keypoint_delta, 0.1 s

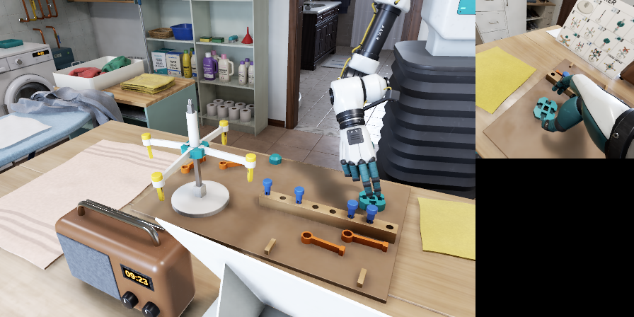R 303 478 713, 30 95 -7, -22 0 -98, 70, tips 15 4 124, 24 89 126, 6 89 125, -10 40 66, -21 39 60. Base. Camera 553, -2 49 87, 100 4 0

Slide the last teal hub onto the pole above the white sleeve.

R501505500500499504498499495t500500500i500500500m500500500r500500499l500500500 B500500500
